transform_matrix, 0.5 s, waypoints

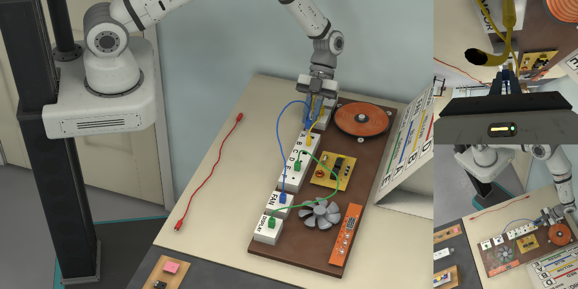R 591 -99 99, -33 -62 -71, 88 -47 -1, 15. Base. Camera 227 -1627 1399, 5 75 -66, 99 -10 -4
matrix: 0.329 0.885 -0.330 0.591 0.634 -0.466 -0.618 -0.099 -0.700 -0.006 -0.714 0.099; gripper: 0.015
base: 0.000 0.000 0.000

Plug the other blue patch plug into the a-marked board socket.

matrix: 0.329 0.887 -0.324 0.603 0.634 -0.462 -0.621 -0.106 -0.700 -0.001 -0.714 0.097; gripper: 0.000
